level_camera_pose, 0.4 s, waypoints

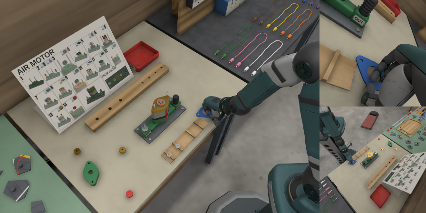R 211 967 635, 0 100 0, -49 0 87, 1, tips 18 33 107, 19 55 108, 7 44 72. Base. Camera 964, 0 82 58, 100 0 0
R553742409500600500451500587001t500500500i500500500m500500500 B500500500

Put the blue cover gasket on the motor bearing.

R553738409500600500451500587000t500503499i500497498m500500495
